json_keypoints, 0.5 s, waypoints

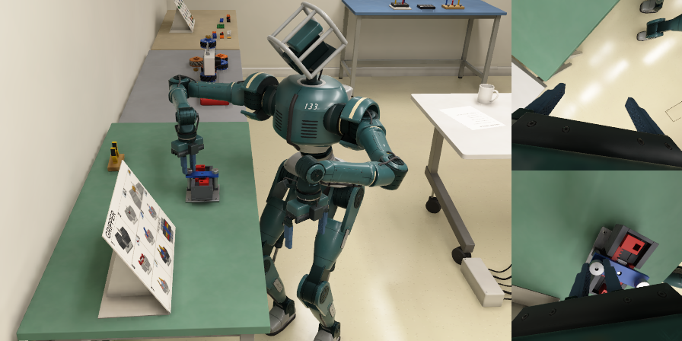R 367 -293 106, 0 0 -100, -98 19 0, 24. L 551 325 173, 0 0 -100, -96 28 0, 110. Base. Camera 1655 977 1046, -71 -53 -46, -60 80 1
{"right": {"points": [367.0, -292.9, 225.9, 388.6, -296.9, 105.9, 345.5, -288.4, 105.9]}, "left": {"points": [550.6, 325.1, 293.0, 488.1, 342.7, 173.0, 613.0, 306.6, 173.1]}, "base": [0.0, 0.0, 0.000]}

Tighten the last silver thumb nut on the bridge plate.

{"right": {"points": [367.0, -292.9, 225.4, 381.1, -297.9, 105.4, 353.0, -287.3, 105.4]}, "left": {"points": [550.4, 324.5, 293.2, 488.1, 342.9, 173.2, 612.8, 306.0, 173.3]}, "base": [0.1, -0.1, 0.000]}
